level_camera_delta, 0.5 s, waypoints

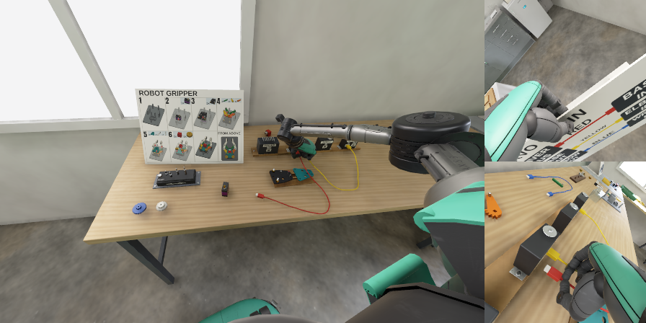R 268 505 558, 5 99 13, 97 -8 24, 0, tips 17 37 106, 19 50 107, 7 45 63, -10 43 56, -22 42 51. L -604 152 -254, 15 99 -1, 98 -15 -8, 0, tips 13 -38 125, 18 -51 125, 3 -52 125, -13 -51 122, -27 -54 109. Base. Camera 533, 2 69 72, 100 -3 0

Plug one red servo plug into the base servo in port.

R500500505t501506497i501494496m500500500r500500500l500499500 L500499500t502481492i501515493m501503498r500502499l500500500 B500500500
